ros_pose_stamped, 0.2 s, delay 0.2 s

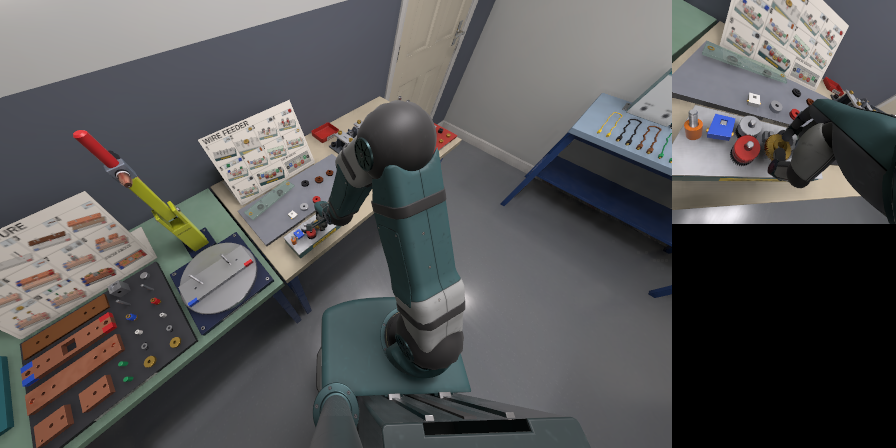R 476 221 86, -4 14 -99, 97 25 0, 8, tips 18 31 107, 18 62 108, 6 45 63. Base. Head -2 57. Camera 10 171 804, 54 -1 -84, -3 -100 0
pose: {position: {x: 0.4761, y: 0.2205, z: 0.0863}, orientation: {x: -0.612, y: -0.788, z: -0.043, w: 0.057}}
gripper: {position: 0.0079}
thumb: {thumb_x: 0.0181, thumb_y: 0.0305, thumb_z: 0.1070}
index: {index_x: 0.0178, index_y: 0.0616, index_z: 0.1084}
middle: {middle_x: 0.0065, middle_y: 0.0453, middle_z: 0.0628}
base: {forward: 0.0000, left: 0.0000, turn_left: 0.000}
head: {pan: -0.027, tilt: 1.000}

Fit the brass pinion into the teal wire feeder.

pose: {position: {x: 0.4760, y: 0.2215, z: 0.0732}, orientation: {x: -0.611, y: -0.788, z: -0.043, w: 0.058}}
gripper: {position: 0.0000}
thumb: {thumb_x: 0.0188, thumb_y: 0.0410, thumb_z: 0.1016}
index: {index_x: 0.0198, index_y: 0.0511, index_z: 0.1029}
middle: {middle_x: 0.0065, middle_y: 0.0453, middle_z: 0.0627}
